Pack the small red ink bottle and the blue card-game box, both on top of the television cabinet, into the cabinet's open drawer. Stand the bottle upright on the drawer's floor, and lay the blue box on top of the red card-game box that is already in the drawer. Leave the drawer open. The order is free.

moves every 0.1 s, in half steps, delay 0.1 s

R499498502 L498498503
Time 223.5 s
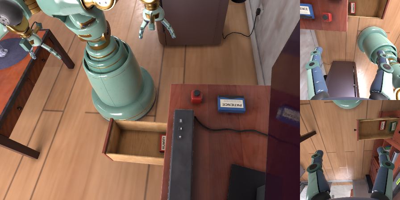C558 R394615371500600500599500487083t500451596i500549597e338600382 L490605368500600500401500513083t500550596i500451597e504577428

hold
L495502496496500502500
L491506488491500505500
L486510479484498511500
L480512470481496515500
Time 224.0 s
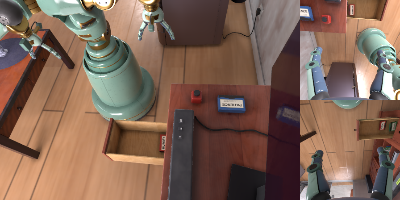C558 R394615371500600500599500487083t500451596i500549597e338599382 L489605367498600497401498513083t500550596i500451597e504578428

L473514459474496520500
L467514452469496527500
L460512447466494532500
L454506442461490538500
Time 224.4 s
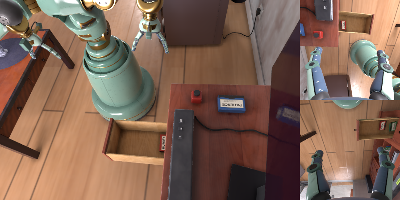C558 R394615371500600500599500487083t500451596i500549597e338599382 L483609357483596479402485512083t500550596i500451597e506585426

L451498439457488545500
L449488438455486551500
L448474440452484559500
Re500500500 L454460445450482568500e500586480
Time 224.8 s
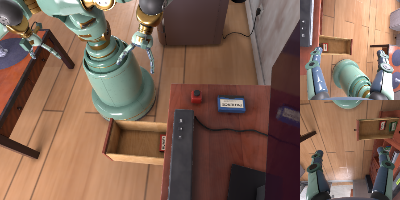C558 R394615371500600500599500487083t500450596i500549597e338599382 L473608343457575449411457512083t500550596i500451597e509597422

L465448450451482576500e493584482
L479438461451480583500e488588486
R498500503 L492428474454480593500e481594485
L509434489463484610500e469600484
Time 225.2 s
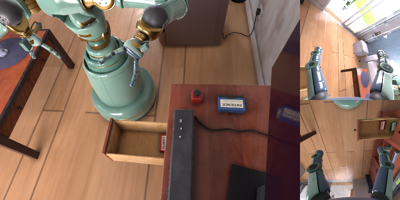C558 R394615371500600500599500487083t500450596i500549597e338599382 L465596331439520423444421524083t500550596i500451597e507616418

L520446500476494636500e457606484
L529470505491508659500e441610482
L538494504500524674500e426608478
L545520504498534680500e413602478
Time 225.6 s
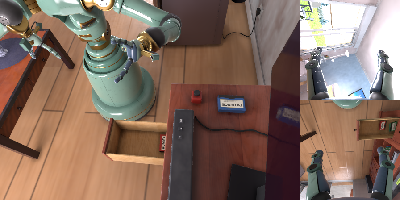C558 R394615371500600500599500487083t500450596i500549597e338599382 L468585329455459421517409537083t500550596i500451597e499638416

L550552501496536682500e402596480
L543580500491536682500e391584481
L536608495488530683500e387568483
L548626494482516683500e395548479
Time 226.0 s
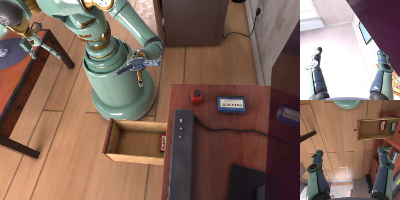C558 R394616371500600500599500487083t500450596i500549597e338599382 L480592329516436425598502520083t500550596i500451597e479658412

L571634497476494676500e414524471
L588638504471472665500e440504464
L585638517470454654500e459492458
L566636528470440641500e469486458
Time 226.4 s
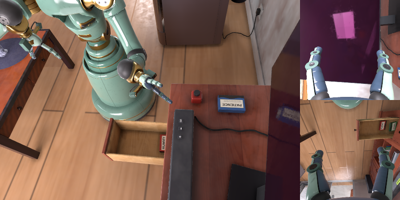C558 R394615371500600500599500487083t500450596i500549597e338599382 L496625328574497433505600502083t500550596i500451597e460665407

L538628536473428630500e473482456
L517608546474418619500e474476452
L515568552472414599500e472470448
L527524554472420572500e477464447
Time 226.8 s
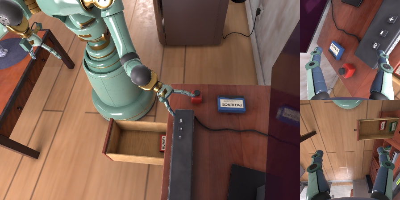C558 R394615371500600500599500487083t500450596i500549597e338599382 L506654336569564467428558461083t500550596i500451597e454661398

L539498555476432547500e484464452
L537492554483444532500e486464459
L528496552486452527500e487466465
L517502546489458524500e488470470
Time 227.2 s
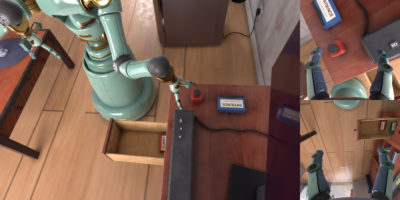C558 R394615371500600500599500487083t500450596i500549597e338599382 L512658346551584483441521422083t500550596i500451597e450654388

L509508540491464521500e490474474
L503510532494470521500e491478478
L498510526497478518500e492480484
L495508519497482513500e494484488
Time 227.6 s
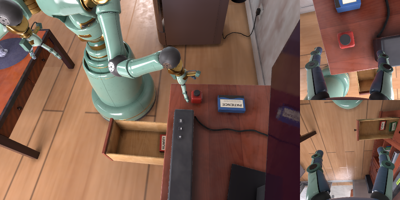C558 R394615371500600500599500487083t500450596i500549597e338599382 L515659355539592490464505407083t500550596i500451597e448648383

L496506515497488510500e496488492
L497502510498494506500
hold
L499498502500498500500
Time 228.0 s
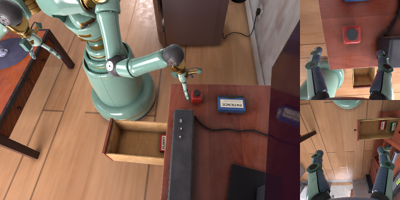C558 R394615371500600500599500487083t500450596i500549597e338599382 L514661359530595492476500403083t500550596i500451597e447646381

hold
L499498502500500500500
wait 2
L498496503
hold
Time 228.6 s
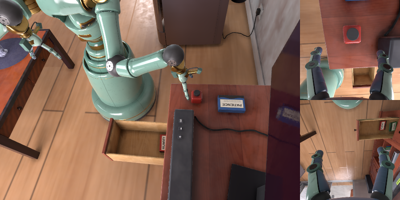C558 R394615371500600500599500487083t500450596i500549597e338599382 L514662359530595493476500403083t500550596i500451597e447646381

L498496503
hold
hold
L508510493500492500500
L517524485500484500500
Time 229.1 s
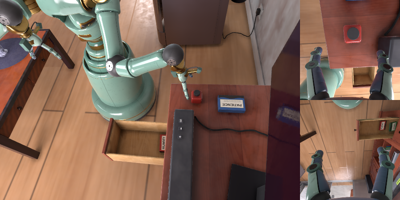C558 R394615371500600500599500487083t500450596i500549597e338599382 L514662359530595493477500403083t500550596i500451597e446646381

L523542487500486500500
L523556493500492500500
L518554496498496499500
L513540500
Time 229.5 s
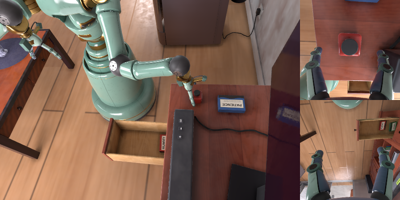C558 R394615371500600500599500487083t500450596i500549597e338599382 L519672356530595496485500401083t500550596i500451597e449646382

L506520502
L500506503500500500500
hold
L499496502
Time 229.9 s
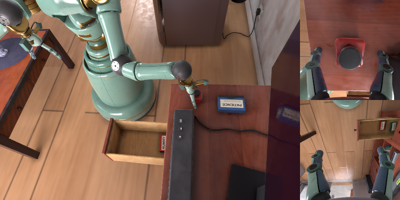C558 R394615371500600500599500487083t500450596i500549597e338599382 L520676356531595495486500401083t500550596i500451597e451648383

hold
hold
L499498502t500491500i500512500
Lt500488500
Lt500489500i500511500
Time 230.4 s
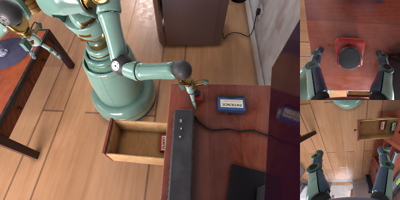C558 R394615371500600500599500487083t500450596i500549597e338599382 L521676356531595495486500401077t500545597i500457598e451648383

Lt500491499i500510499
Lt500493500i500511500
Lt500494500i500511500
Lt500495500i500512500
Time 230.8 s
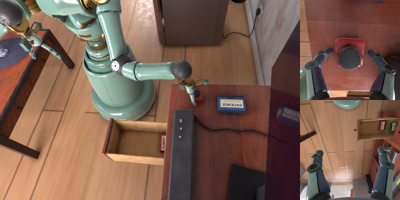C558 R394615371500600500599500487083t500450596i500549597e338599382 L521676356531595496486500401055t500534596i500468597e451648383

Lt500494500i500511500
Lt500493500i500505500
Lt500493500i500498500
Lt500501500i500507499
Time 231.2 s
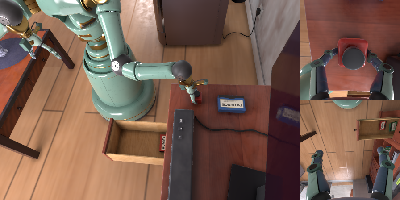C558 R394615371500600500599500487083t500450596i500549597e338599382 L521676356531595496486500401038t500527597i500478597e451648383

Lt500491498i500523492
Lt500482495i500536482
Lt500476492i500534480
Lt500472490
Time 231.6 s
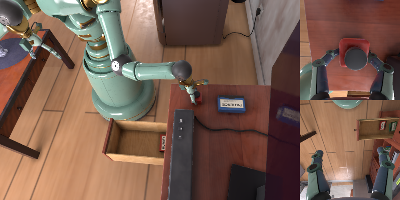C558 R394615371500600500599500487083t500450596i500549597e338599382 L521676356531595496486500401034t500528597i500483596e451648383

Li500533481
hold
Lt500474491
hold
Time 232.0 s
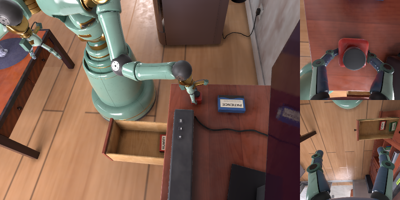C558 R394615371500600500599500487083t500450596i500549597e338599382 L521676356531595496486500401034t500526596i500482597e451648383

L490490503i500535479
L473476502
L449468501
L426470501502500501500
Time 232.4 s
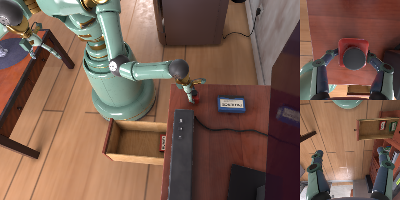C558 R394615371500600500599500487083t500450596i500549597e338599382 L517673356531595495486500401034t500526596i500482597e448648383

L408474498502502501500
L400480492502504501500
L401494482503506502500
L402508473503508502500
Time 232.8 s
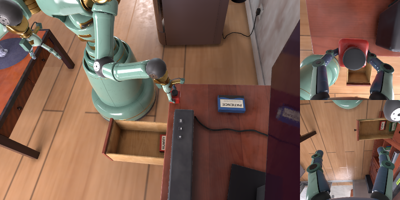C558 R394615371500600500599500487083t500450596i500549597e338599382 L497669355530595496484501401034t500526596i500482597e433648383

L411526464502512504500
L427546457502512504500
L443564456502512501500e492526527
L456578461500514500500e518546536
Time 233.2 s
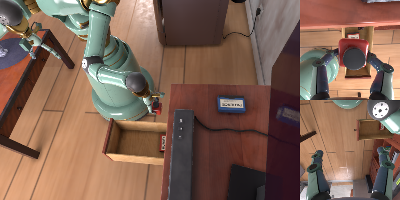C558 R394615371500600500599500487083t500450596i500549597e338599382 L479677346527596496476502403034t500526596i500482597e420648387

L468588470499514502500e532550537
R500498503 L471594478499514502500e535544537
L473596486497514500500e524532531
L472596494497514500500e514522524
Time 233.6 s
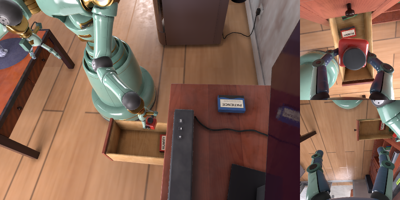C558 R394615371500600500599500487083t500450596i500549597e338599382 L472697340527596493466503406034t500526596i500482597e425658395

L469594501497514498500
L465594506497514498500
L460592509497512498500
L458590515497510498500
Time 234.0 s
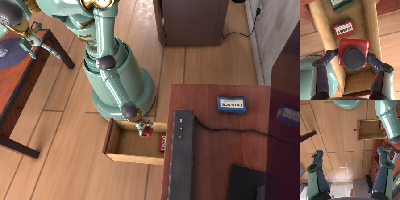C558 R394615371500600500599500487083t500450596i500549597e338599382 L465718340527596488456501410034t500526596i500482597e427662401

L460584519496508499500
L463572519497506500500
L468556516498504499500
L476542512
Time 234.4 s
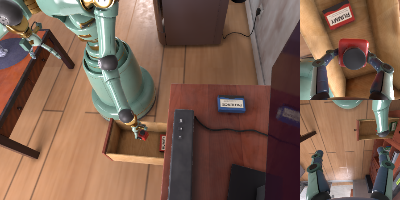C558 R394615371500600500599500487083t500450596i500549597e338599382 L456736343527595485451500413034t500526596i500482597e429664403

L484526508
L492510504
hold
L502496501
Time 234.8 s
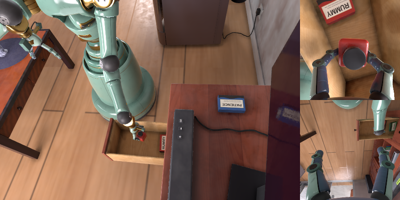C558 R394615371500600500599500487083t500450596i500549597e338599382 L453741344527595485451500413034t500526596i500482597e431664402

hold
hold
hold
L502496501
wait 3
R499504502 L503500500
R500516500e501520496 L504512501e506516495
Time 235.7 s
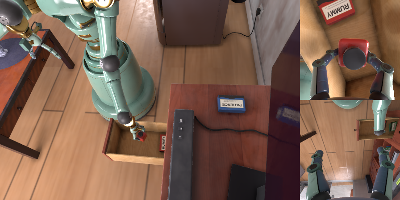C558 R394615371500600500599500487083t500450596i500549597e338599382 L454741344527595485451500413034t500526596i500482597e431664402

R500532500e500538493 L502530504e500538500
R500544500e497548490 L499544504e500546497
R499550502e496548492 L499550502502502501500e506542489
R500548503500500500500e497548490 L502546501e502544491
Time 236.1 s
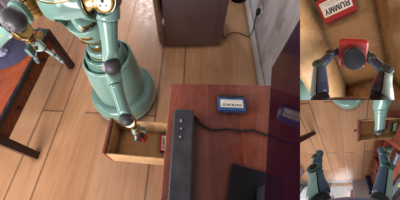C558 R394622371500600500599500487083t500450596i500549597e338606381 L454748344527595485451500413034t500526596i500482597e432670402

R500542503e499546489 L500540503500500500500e494548498
R500536503e500542490 L499534502e492546501
R499536504e497540490 L500534500e493544500
R499534504e499540489 L500532500e490544500
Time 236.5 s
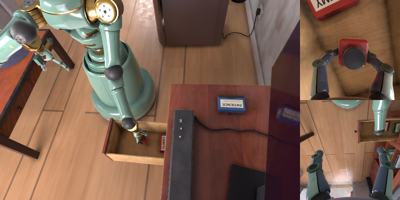C558 R394632371500600500599500487083t500450596i500549597e338616379 L454758344527595486451501413034t500526596i500482597e431680401

R500526503e501536488 L498524499e482546504
Re503520492 L498508499497500500500e485530503
R500500503 Le494510501
L502496501
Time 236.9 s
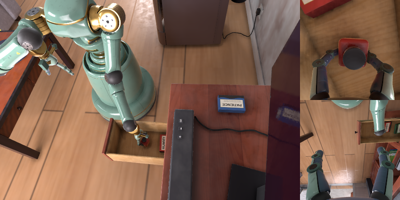C558 R394638371500600500599500487083t500450596i500549597e338622377 L454764344527595485451500413034t500526596i500482597e427689403

hold
hold
hold
L500502503
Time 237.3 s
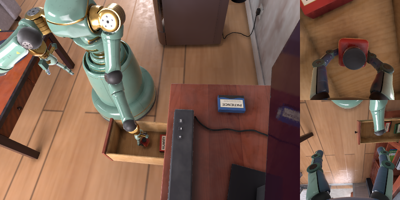C558 R394638371500600500599500487083t500450596i500549597e338622377 L454763344527595484450500413034t500526596i500482597e427689403

L499506502
L499510502
L502510501
L502508501
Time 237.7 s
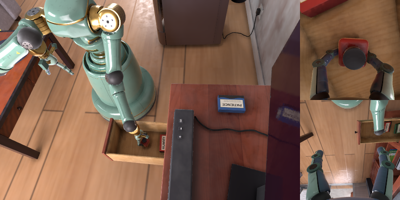C558 R394638371500600500599500487083t500450596i500549597e338622377 L454765344527595484450500413034t500526596i500482597e428689402

L500504500
L499504502
L499504502
L500496503
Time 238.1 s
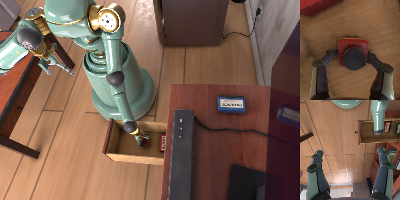C558 R394638371500600500599500487083t500450596i500549597e338622377 L454767344527595484451500413034t500526596i500482597e430688400

L500496503
hold
hold
hold
hold
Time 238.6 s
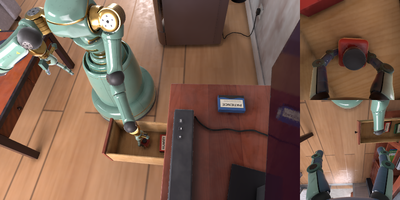C558 R394638371500600500599500487083t500450596i500549597e338622377 L454767344527595484450500413035t500527596i500481597e430689401

Lt500477493i500532482
Lt500489498i500517495
Lt500501500i500500501
Lt500502500i500498500
Lt500504500i500496500
Lt500512500i500484499
Lt500514500i500481499
Lt500507500i500486499
Lt500500501
